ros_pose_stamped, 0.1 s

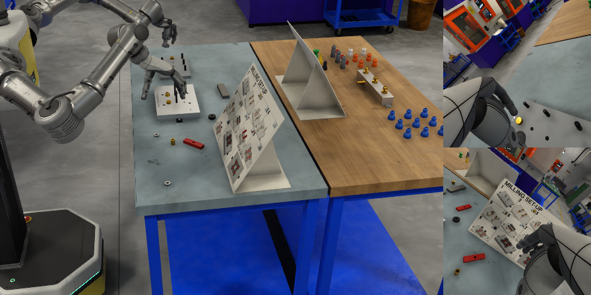R 580 -300 260, 0 0 -100, 100 0 0, 104, tips 9 -10 133, 25 112 135, 7 113 135, -11 113 131. L 662 473 119, 2 4 -100, -56 -83 -4, 16, tips 16 -28 122, 18 -74 124, 7 -47 80, -11 -44 71. Base. Camera 514 -1835 1035, 14 83 -54, 99 -17 0
right_pose: {position: {x: 0.5802, y: -0.3003, z: 0.2605}, orientation: {x: -0.707, y: -0.707, z: 0.000, w: 0.001}}
right_gripper: {position: 0.1037}
right_thumb: {thumb_x: 0.0088, thumb_y: -0.0099, thumb_z: 0.1331}
right_index: {index_x: 0.0249, index_y: 0.1122, index_z: 0.1349}
right_middle: {middle_x: 0.0065, middle_y: 0.1127, middle_z: 0.1353}
right_ring: {ring_x: -0.0114, ring_y: 0.1131, ring_z: 0.1313}
left_pose: {position: {x: 0.6622, y: 0.4726, z: 0.1194}, orientation: {x: -0.956, y: 0.294, z: -0.006, w: 0.020}}
left_gripper: {position: 0.0162}
left_thumb: {thumb_x: 0.0160, thumb_y: -0.0278, thumb_z: 0.1220}
left_index: {index_x: 0.0176, index_y: -0.0738, index_z: 0.1237}
left_middle: {middle_x: 0.0071, middle_y: -0.0466, middle_z: 0.0799}
left_ring: {ring_x: -0.0105, ring_y: -0.0437, ring_z: 0.0710}
base: {forward: 0.0000, left: 0.0000, turn_left: 0.000}

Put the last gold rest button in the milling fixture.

right_pose: {position: {x: 0.5803, y: -0.3004, z: 0.2607}, orientation: {x: -0.707, y: -0.707, z: 0.000, w: 0.001}}
left_pose: {position: {x: 0.6689, y: 0.5316, z: 0.0893}, orientation: {x: -0.963, y: 0.269, z: -0.005, w: 0.025}}
left_gripper: {position: 0.0164}
left_thumb: {thumb_x: 0.0158, thumb_y: -0.0278, thumb_z: 0.1220}
left_index: {index_x: 0.0175, index_y: -0.0730, index_z: 0.1237}
left_middle: {middle_x: 0.0071, middle_y: -0.0473, middle_z: 0.0792}
left_ring: {ring_x: -0.0105, ring_y: -0.0437, ring_z: 0.0711}
